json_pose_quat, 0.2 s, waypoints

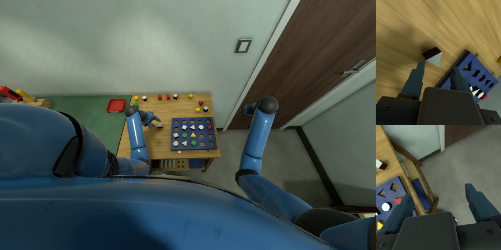R 586 -215 1030, 43 0 -90, 0 -100 0, 94. L 483 356 864, 32 -30 -90, 66 -62 43, 48. Base. Camera 95 17 1636, 48 13 -87, 25 -97 0
{"right": {"position": [0.586, -0.215, 1.030], "rotation": [0.002, 0.975, 0.000, 0.222], "gripper": 0.094}, "left": {"position": [0.483, 0.356, 0.864], "rotation": [0.203, 0.895, 0.388, 0.089], "gripper": 0.048}, "base": [0.000, 0.000, 0.000]}

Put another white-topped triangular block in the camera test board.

{"left": {"position": [0.485, 0.352, 0.861], "rotation": [0.139, 0.907, 0.393, 0.059]}}
